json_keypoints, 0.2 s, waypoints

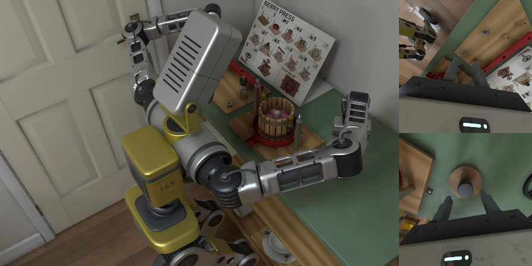R 551 -177 103, 0 0 -100, 69 -72 0, 64. L 379 359 221, 0 0 -100, 87 49 0, 32. Base. Camera -283 -771 1198, 31 62 -72, 85 -52 -9
{"right": {"points": [550.4, -177.5, 222.6, 521.4, -146.9, 102.6, 579.6, -207.5, 102.6]}, "left": {"points": [379.3, 358.2, 341.4, 402.1, 371.7, 221.5, 356.5, 345.7, 221.4]}, "base": [0.0, 0.0, 0.000]}

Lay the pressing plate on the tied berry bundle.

{"right": {"points": [550.0, -177.8, 176.0, 521.2, -147.0, 56.1, 579.0, -208.0, 56.0]}, "left": {"points": [379.1, 358.4, 341.4, 402.2, 371.5, 221.5, 356.4, 345.9, 221.4]}}
